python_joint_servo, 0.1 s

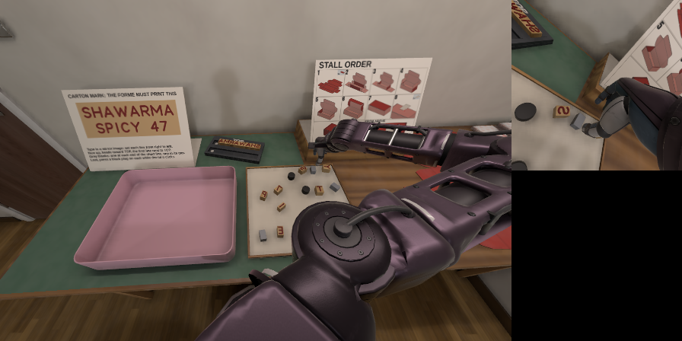R joints 78 126 -98 121 52 -50 66, 225 -549 84, 0 1 -100, 61 -79 0, 27, tips 13 12 104, 12 67 105, 5 37 63, -8 34 55, -18 33 50. Torso joints 608. Base. Head -49 49. Camera 99 -62 527, 43 -50 -75, -76 -65 0
arm.servo_j([1.357, 2.201, -1.707, 2.111, 0.906, -0.868, 1.143])
arm.gripper.move(0.027)
arm.move_thumb(0.013, 0.012, 0.104)
arm.move_index(0.012, 0.067, 0.105)
arm.move_middle(0.005, 0.037, 0.063)
arm.move_ring(-0.008, 0.034, 0.055)
arm.move_little(-0.018, 0.033, 0.050)
torso.move(0.608)
base.move(0.000, 0.000, 0.000)
head.move(-0.860, 0.849)

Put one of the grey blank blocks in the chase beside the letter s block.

arm.servo_j([1.365, 2.196, -1.766, 2.104, 0.848, -0.836, 1.170])
arm.gripper.move(0.026)
arm.move_little(-0.018, 0.033, 0.049)
head.move(-0.858, 0.849)
